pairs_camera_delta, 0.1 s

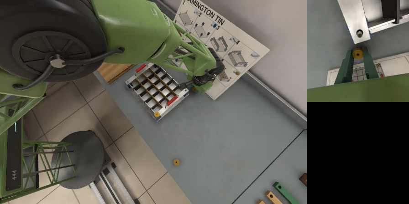R 215 -60 731, 7 31 95, -59 -75 29, 23. Base. Camera 1556, -7 -31 -95

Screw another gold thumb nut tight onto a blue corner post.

position x=-1 y=-2 z=-7 rotation rx=-0.1 ry=-0.4 rz=-1.2 grip=-9 | base forward=+0 left=+0 turn_left=+0.0
